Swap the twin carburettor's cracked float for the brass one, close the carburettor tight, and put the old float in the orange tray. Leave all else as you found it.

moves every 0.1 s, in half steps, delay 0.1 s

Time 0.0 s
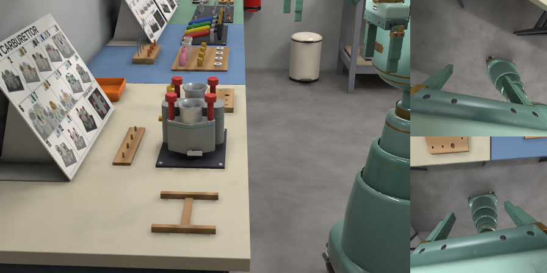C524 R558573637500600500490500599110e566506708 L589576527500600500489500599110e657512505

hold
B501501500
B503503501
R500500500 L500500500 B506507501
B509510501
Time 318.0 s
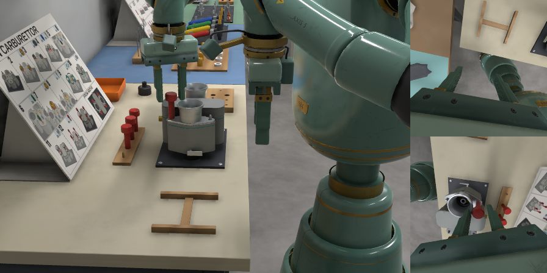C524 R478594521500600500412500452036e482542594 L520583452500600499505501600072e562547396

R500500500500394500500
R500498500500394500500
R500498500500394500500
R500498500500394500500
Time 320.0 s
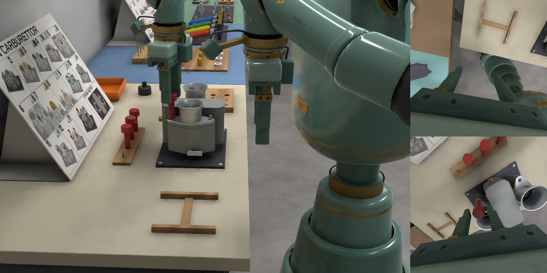C524 R479595522500600500508500600036e481517590 L520583452500600499506501600072e562547396

R500498500500394500500
R501498502500394500500
R501498502500396500500
R503498500500416500500
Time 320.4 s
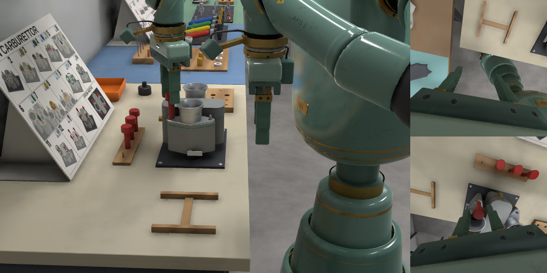C524 R478594522500600500442500581036e482513589 L520583452500600499505501600072e562547396

R502498499500440500500
R502498499500468500500
R500500500500490500500
R501500502
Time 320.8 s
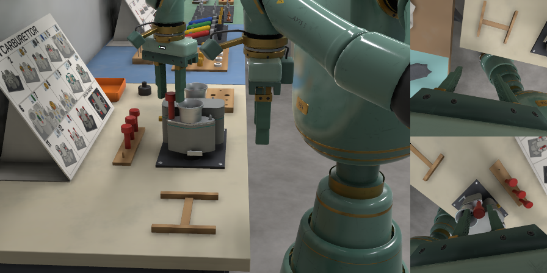C524 R479594521500600500416500554036e482512589 L520583452500600499505501600072e562547396

R501500502500500500493
hold
R500498500500500500493
hold
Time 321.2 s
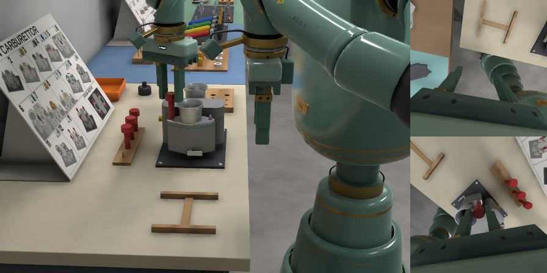C524 R479594522500600500416500554024e482512589 L520583452500600499505501600072e562547396

R502498499500500500493
hold
hold
hold
R500498500500522500500
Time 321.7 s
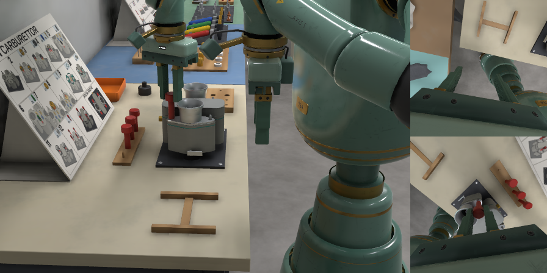C524 R479594522500600500416500554023e482512589 L520583452500600499506501600072e562547396

R500498500500548500500
R500498500500576500500
R500498500500596500500
R500498500500604500500
